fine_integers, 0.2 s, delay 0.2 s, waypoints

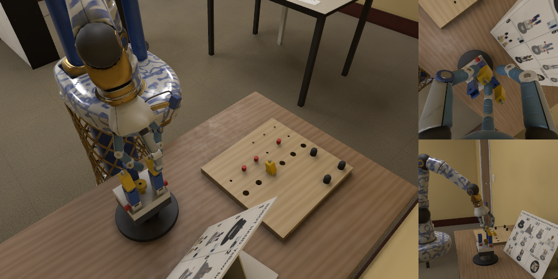R 459 -134 204, 31 4 -95, 44 -89 11, 37, tips 0 -27 146, 22 12 146, -23 13 147. Base. Camera 873 -322 704, -54 45 -71, 66 75 -2
45946,-13407,20445,29763,7295,4939,3661,0,-2691,14623,2209,1246,14633,-2312,1326,14676,0,0,0

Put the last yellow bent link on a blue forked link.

45956,-13406,21660,29761,7295,4941,3714,0,-2698,14604,2222,1255,14618,-2401,1369,14690,27,8,3
